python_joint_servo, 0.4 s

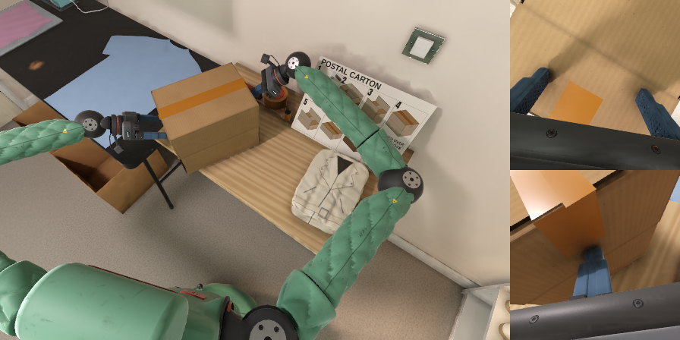R joints 90 45 -80 88 -46 70 -60, 850 -122 965, -12 80 -60, 99 15 0, 0. L joints 132 66 -131 127 -36 19 153, 672 175 970, 34 -84 -41, 82 48 -30, 109. Torso joints 450. Camera 118 -226 1703, 48 6 -87, 9 -100 -2
right.servo_j([1.571, 0.781, -1.388, 1.534, -0.802, 1.216, -1.044])
right.gripper.move(0.000)
left.servo_j([2.300, 1.152, -2.280, 2.210, -0.632, 0.333, 2.668])
left.gripper.move(0.109)
torso.move(0.450)

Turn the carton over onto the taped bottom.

right.servo_j([1.564, 0.771, -1.359, 1.527, -0.737, 1.230, -1.072])
left.servo_j([2.241, 1.159, -2.182, 2.154, -0.644, 0.401, 2.513])
left.gripper.move(0.108)
torso.move(0.452)
